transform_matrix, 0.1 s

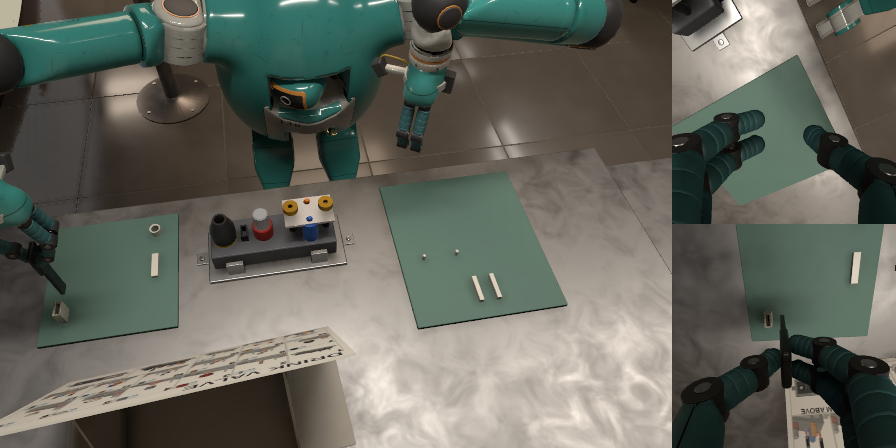R 527 -446 183, 0 0 -100, -1 100 0, 3, tips 0 -9 145, 12 11 146, -12 11 147. L 387 152 196, 0 0 -100, -86 52 0, 30, tips 0 24 145, 12 -23 146, -12 -23 147. Base. Camera 979 -81 821, -56 9 -82, 16 99 1
right matrix: -1.000 -0.010 -0.001 0.527 -0.010 1.000 -0.005 -0.446 0.001 -0.005 -1.000 0.183; gripper: 0.003; thumb: 0.000 -0.009 0.145; index: 0.012 0.011 0.146; middle: -0.012 0.011 0.147
left matrix: -0.515 -0.857 0.002 0.387 -0.857 0.515 0.002 0.152 -0.003 -0.001 -1.000 0.196; gripper: 0.030; thumb: 0.000 0.024 0.145; index: 0.012 -0.023 0.146; middle: -0.012 -0.023 0.147
base: 0.000 0.000 0.000

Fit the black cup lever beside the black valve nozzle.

right matrix: -1.000 -0.011 -0.002 0.520 -0.011 1.000 -0.002 -0.422 0.002 -0.002 -1.000 0.191; gripper: 0.000; thumb: 0.000 0.004 0.139; index: 0.012 0.002 0.142; middle: -0.012 -0.001 0.143
left matrix: -0.516 -0.857 0.003 0.387 -0.857 0.516 0.002 0.151 -0.003 -0.001 -1.000 0.196; thumb: 0.000 0.024 0.146; index: 0.012 -0.024 0.146; middle: -0.012 -0.024 0.147
